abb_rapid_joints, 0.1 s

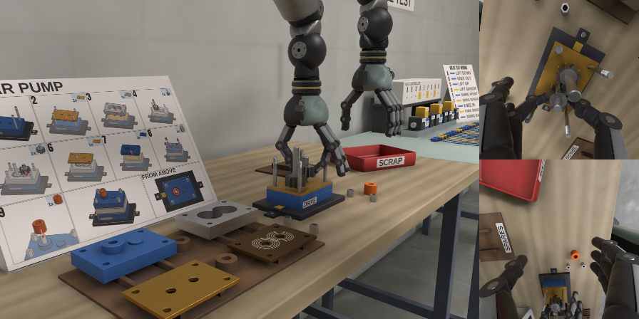R joints 91 48 -117 119 -65 -12 -22, 413 -236 142, 0 0 -100, -100 1 0, 103, tips 0 -61 145, 23 59 147, 0 59 147, -23 59 147. L joints 81 3 -115 86 -66 -6 13, 448 -14 81, -3 3 -100, 94 35 -2, 28, tips 0 23 143, 23 -78 145, 0 -23 145, -23 -81 144. Torso joints 930. Base. Camera -32 737 287, 65 -73 -21, -75 -66 -1
T_ROB_R: MoveAbsJ [90.5,48.2,-117.4,118.7,-65.5,-12.4,-21.7], vmax, fine, tool0;
T_ROB_R: g_MoveTo 102.8;
T_ROB_R: Set_thumb [0.0,-61.2,144.9];
T_ROB_R: Set_index [23.0,59.2,146.7];
T_ROB_R: Set_middle [0.0,59.2,146.8];
T_ROB_R: Set_ring [-23.0,59.4,146.8];
T_ROB_L: MoveAbsJ [81.4,3.4,-115.1,86.0,-65.6,-5.6,13.4], vmax, fine, tool0;
T_ROB_L: g_MoveTo 28.0;
T_ROB_L: Set_thumb [0.0,23.0,143.5];
T_ROB_L: Set_index [23.0,-77.8,144.8];
T_ROB_L: Set_middle [0.0,-22.7,145.4];
T_ROB_L: Set_ring [-23.0,-81.3,144.1];
Set_torso [929.5];
Set_base [0.0,0.0,0.0];

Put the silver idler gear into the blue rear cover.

T_ROB_R: MoveAbsJ [90.5,48.2,-117.4,118.8,-65.5,-12.4,-21.6], vmax, fine, tool0;
T_ROB_R: g_MoveTo 103.5;
T_ROB_R: Set_thumb [0.0,-61.7,144.8];
T_ROB_R: Set_index [23.0,59.0,146.7];
T_ROB_R: Set_middle [0.0,59.1,146.7];
T_ROB_R: Set_ring [-23.0,59.2,146.7];
T_ROB_L: MoveAbsJ [81.5,2.2,-115.6,83.2,-66.1,-2.3,9.0], vmax, fine, tool0;
T_ROB_L: g_MoveTo 13.2;
T_ROB_L: Set_thumb [0.0,-3.1,132.4];
T_ROB_L: Set_index [23.0,-77.7,144.8];
T_ROB_L: Set_middle [0.0,19.1,121.6];
T_ROB_L: Set_ring [-23.0,-81.8,143.9];
